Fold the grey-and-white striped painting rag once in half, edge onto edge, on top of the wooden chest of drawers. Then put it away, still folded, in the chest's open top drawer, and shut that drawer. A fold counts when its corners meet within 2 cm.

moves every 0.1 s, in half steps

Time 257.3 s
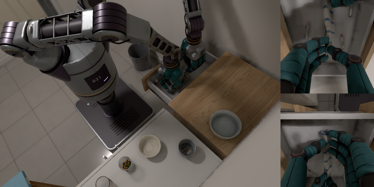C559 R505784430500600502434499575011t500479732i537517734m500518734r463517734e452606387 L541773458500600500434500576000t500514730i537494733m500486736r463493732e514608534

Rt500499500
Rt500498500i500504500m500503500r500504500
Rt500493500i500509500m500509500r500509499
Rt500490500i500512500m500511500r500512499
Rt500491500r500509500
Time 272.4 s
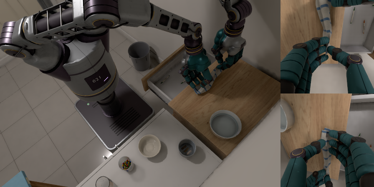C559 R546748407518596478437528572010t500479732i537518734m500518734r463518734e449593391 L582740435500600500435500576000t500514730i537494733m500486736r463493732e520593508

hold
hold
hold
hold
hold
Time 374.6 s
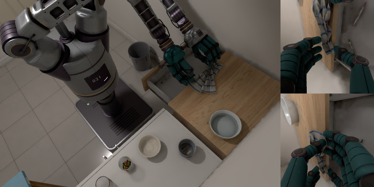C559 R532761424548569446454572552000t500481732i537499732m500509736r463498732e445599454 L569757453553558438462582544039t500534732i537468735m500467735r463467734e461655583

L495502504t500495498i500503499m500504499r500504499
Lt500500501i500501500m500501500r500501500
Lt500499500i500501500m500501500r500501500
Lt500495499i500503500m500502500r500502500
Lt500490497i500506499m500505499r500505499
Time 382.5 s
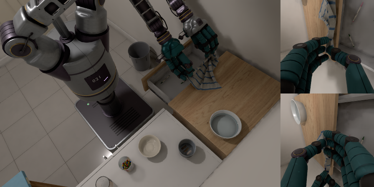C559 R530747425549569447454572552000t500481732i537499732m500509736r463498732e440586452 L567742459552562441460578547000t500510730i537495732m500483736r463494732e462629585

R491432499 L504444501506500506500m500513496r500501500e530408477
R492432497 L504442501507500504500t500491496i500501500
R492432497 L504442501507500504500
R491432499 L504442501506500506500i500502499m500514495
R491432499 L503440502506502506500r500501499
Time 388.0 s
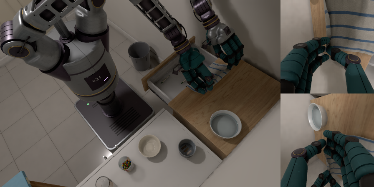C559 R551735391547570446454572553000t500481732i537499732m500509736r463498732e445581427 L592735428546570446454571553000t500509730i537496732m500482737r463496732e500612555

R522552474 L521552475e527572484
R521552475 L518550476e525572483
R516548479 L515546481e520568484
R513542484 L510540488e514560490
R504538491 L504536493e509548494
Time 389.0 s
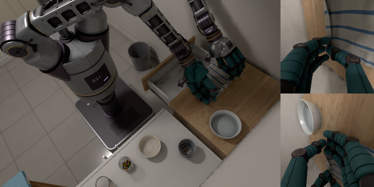C559 R557753385548569446454572552000t500481732i537499732m500509736r463498732e452599425 L597752421547570446455572553000t500509730i537496732m500482737r463496732e506633550

hold
hold
hold
hold
hold
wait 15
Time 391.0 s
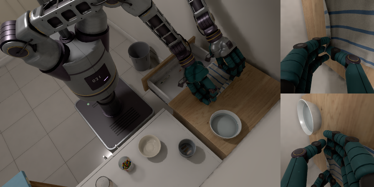C559 R557753385548569447454572552000t500481732i537499732m500509736r463498732e452599425 L597752421547570446455572553000t500509730i537496732m500482737r463496732e506634550

R502496494 L504496493
R508498488 L512498486
R510500485 L513500480
R510498485 L512500482
R509496487 L511498483
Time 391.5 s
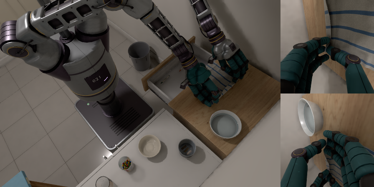C559 R560754382548570447454572552000t500481732i537499732m500509736r463498732e453601423 L601753417547570446454572553000t500509730i537496732m500482737r463496732e509634546

R508496488 L510496485e515506481
L507494490e508506488
L500496500
R493492507 L492492509
R484496513 L482496517
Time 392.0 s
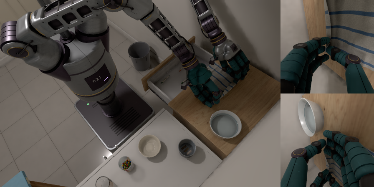C559 R560754381548570447454572552000t500481732i537499732m500509736r463498732e453601422 L601753417547570446455572553000t500509730i537496732m500482737r463496732e510634545

R480494520 L479494522
R477492523 L475494527
R472494527 L470496531e480500527
R467496531 L467496536e475504531
R464496536 L465498539e472500535
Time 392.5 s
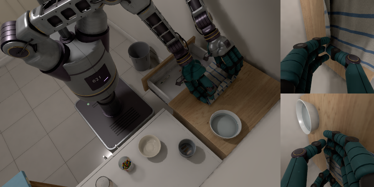C559 R554753388549569447454572552000t500481732i537499732m500509736r463498732e451598428 L595752424547570446455572553000t500509730i537496732m500482737r463496732e504634553

R464496536 L463498538e475498531
R463498538 L463498538e472498532
R463498538 L463498538e472498532
R462498540 L464500541e470496531
R463500538 L464500541e471496526
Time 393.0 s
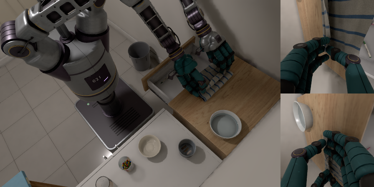C559 R544753400549569447454572552000t500481732i537499732m500509736r463498732e449594436 L585753436548569446455572553000t500509730i537496732m500482737r463496732e494634563

R464500536 L465500539e471492526
R465500535 L467500536e472492525
R467500531 L470500531e479490517
R471500529 L474500528e480492516
R476500522 L477500523e485492512
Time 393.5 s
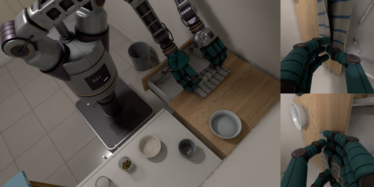C559 R536754409549569447454572552000t500481732i537499732m500509736r463498732e446593443 L577754445547569446455572553000t500509730i537496732m500482737r463496732e485633571

R480500516 L481500518e490492508
R490496508e504506498 L491496511e496496502
R495496504 Le505496496
hold
R498494499
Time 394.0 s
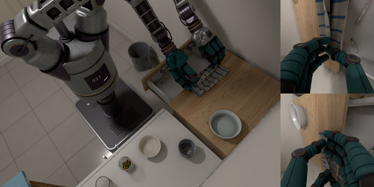C559 R535754410548569447454572552000t500481732i537499732m500509736r463498732e446592443 L576754447547569446455572552000t500509730i537496732m500482737r463496732e483632572

hold
hold
hold
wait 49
R501484496 L502482497
R503468492 L505468492
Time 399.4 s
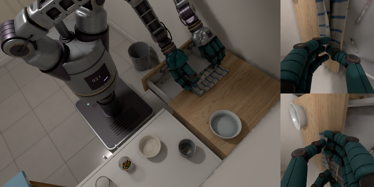C559 R535753410548569447454572552000t500481732i537499732m500509736r463498732e446592443 L576753447547569446455572552000t500509730i537496732m500482737r463496732e484631572

R506456487 L509454487e517460485
R508452484 L511450483e519456482
R512450482 L513448480e524446475
R517448478502502501500 L518446476502500501500e533438464
R519448474502502504500 L520446473503500502500e536430456
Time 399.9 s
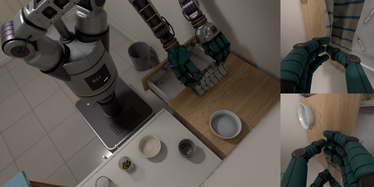C559 R538743407548570447454572552000t500481732i537499732m500509736r463498732e443582437 L579742443547570446454572553000t500509730i537496732m500482737r463496732e489618567

R523446472503500502500 L523446472505500503500e537426450
R519452472505500503500 L520452473
R524450470503500502500 L523450469503502502500
R526464467504500505500 L525462466507502504500
R532474459507500504500 L532472462507500504500
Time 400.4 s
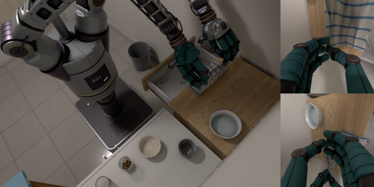C559 R545730398545574450451568555000t500481732i537499732m500509736r463498732e442575425 L587729434544573449452568556000t500509730i537496732m500482737r463496732e498598552

R533488457505502503500 L531486460507500504500e544448414
R529500464503500502500 L528498465505500503500e539474430
R521508475 L522506474e532500454
R515510481 L514510483e524518478
R505506492 L504504493
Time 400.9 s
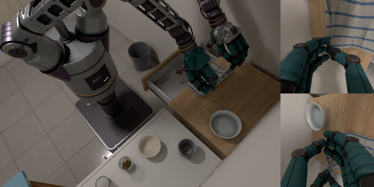C559 R553731389543577452449564557000t500481732i537499732m500509736r463498732e444578415 L595730425542576451450565558000t500509730i537496732m500482737r463496732e506592537

hold
L496494499
hold
R498498499
R498498499
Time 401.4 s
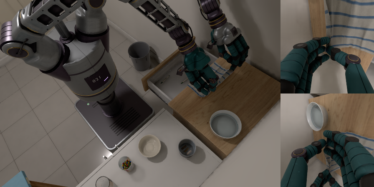C559 R554731389543576452449565557000t500481732i537499732m500509736r463498732e445579415 L595730425542576451450565558000t500509730i537496732m500482737r463496732e507593537

hold
L496496502
R497498501
R497498501
hold
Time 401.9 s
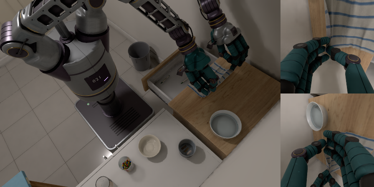C559 R554732389543576452449565557000t500481732i537499732m500509736r463498732e445579415 L595731425542576451450565558000t500509730i537496732m500482737r463496732e507593538

hold
hold
L497496501
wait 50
R496506507 L497508505
R494516513499500497500 L497522512498500499500
R488522521498500496500 L491528521497500498500
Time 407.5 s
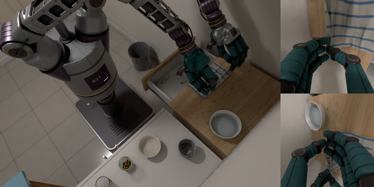C559 R553733390544576452449565557000t500481732i537499732m500509736r463498732e445580417 L595732426542576451450565558000t500509730i537496732m500482737r463496732e507596539

R481520528495500497500 L486526529496500495500
R474516533495500497500 L478518533496500495500
R471514533495500497500 L473516537496498495500e469558561
R468518534496502495500 L470516535493500496500e465568563
R466522533495502497500 L471520533493500496500
